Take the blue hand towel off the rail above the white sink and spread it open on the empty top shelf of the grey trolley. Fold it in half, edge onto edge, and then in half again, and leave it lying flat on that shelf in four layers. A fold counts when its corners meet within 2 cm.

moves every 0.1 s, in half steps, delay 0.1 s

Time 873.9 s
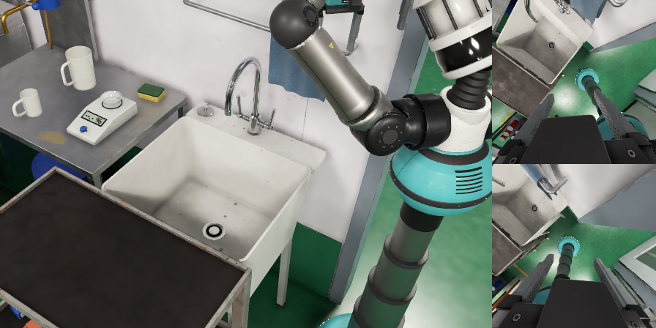C543 R615653549500600500597500524080e674625541 L558657521499600500597501525080e526610464

hold
R500504500 L500504500
R500512500e500512500 L500512500e500512500
R500522500e500524500 L500522500e500524500
R500532500e500534500 L500532500e500534500
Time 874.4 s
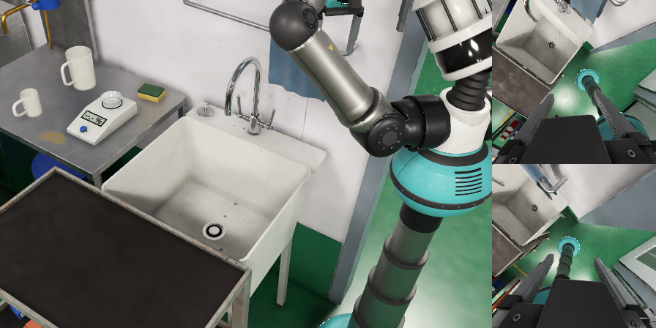C543 R615655549500600500597500524080e675626541 L558659521499600500597501525080e526611464

R500542500e501540502 L500542500e500540500
R500552500e504546503 L500552500e497544499
R500546500e503544501 L500546500e498542501
R500542500e500542500 L500542500e500542500
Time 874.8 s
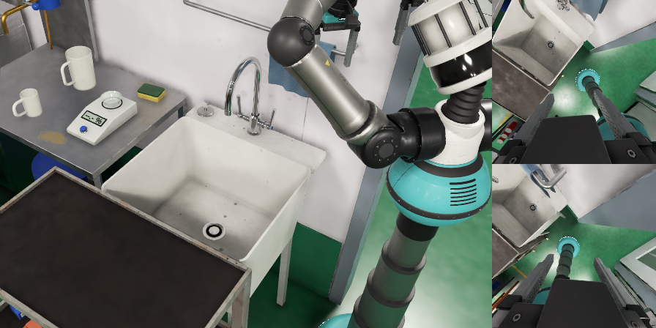C543 R616665548500600500597500524080e675634541 L558669521499600500597501525080e526619464

R500540500e500542500 L500542500e500542500
R500542500e500542500 L500542500e500542500
R500542500e500540500 L500540500e500542500
R500542500e500540500 L500542500e500542500
